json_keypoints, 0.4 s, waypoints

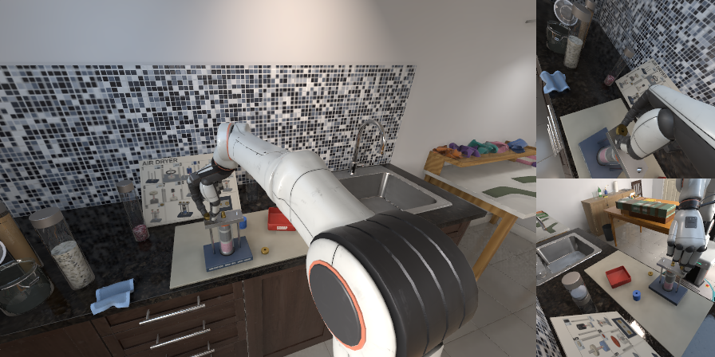R 631 189 196, 0 -2 -100, 79 61 -1, 11, tips 22 44 176, 22 89 178, 10 64 89, -14 61 80, -31 59 72. Camera 31 136 618, 86 -20 -46, -23 -97 0
{"arm": {"points": [630.8, 191.7, 316.2, 619.2, 179.8, 196.4, 643.6, 198.4, 196.1], "thumb": [22.2, 44.4, 176.3], "index": [22.0, 88.7, 178.1], "middle": [9.6, 64.0, 88.7], "ring": [-14.2, 60.5, 79.6], "little": [-31.2, 59.4, 72.2]}}

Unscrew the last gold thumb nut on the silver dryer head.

{"arm": {"points": [632.3, 189.8, 317.2, 628.1, 180.4, 197.2, 637.2, 198.2, 197.2], "thumb": [23.1, 61.4, 171.5], "index": [24.6, 71.4, 172.8], "middle": [9.6, 63.4, 89.0], "ring": [-14.8, 60.4, 79.7], "little": [-30.6, 59.4, 72.1]}}
